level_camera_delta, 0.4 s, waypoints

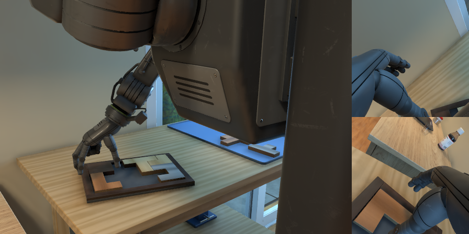R -181 335 738, 0 100 0, -93 0 -36, 75, tips 13 -5 105, 20 83 106, 6 83 106, -9 34 55, -18 33 50. L -125 60 866, 0 100 0, 57 0 -82, 81, tips 13 10 103, 18 -89 104, 3 -90 105, -11 -90 102, -24 -88 86. Base. Camera 1204, 0 27 96, 100 -1 0

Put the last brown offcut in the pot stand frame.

R613498605500544500499t500500500i500500500m500500500r500500500l500500501 L501500501500500500500 B500500500
